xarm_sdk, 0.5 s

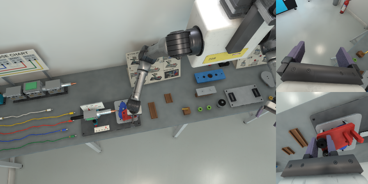R 111 -461 128, -1 0 -100, -12 -99 0, 28. L 372 277 320, 59 -58 -56, -73 -69 -5, 94. Base. Camera 538 -514 1411, -42 8 -91, 21 98 -1
right.set_servo_cartesian([111.1, -460.8, 127.6, -180.0, 0.4, -7.2])
right.set_gripper_position(254)
left.set_servo_cartesian([372.0, 277.4, 319.6, -174.4, -55.6, -51.2])
left.set_gripper_position(850)
base.move(0.0, 0.0, 0.0)

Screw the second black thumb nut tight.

right.set_servo_cartesian([111.8, -460.8, 125.4, -180.0, 0.3, 0.9])
right.set_gripper_position(389)
left.set_servo_cartesian([372.3, 277.5, 319.8, -174.4, -55.6, -51.2])
base.move(0.1, 0.0, 0.0)
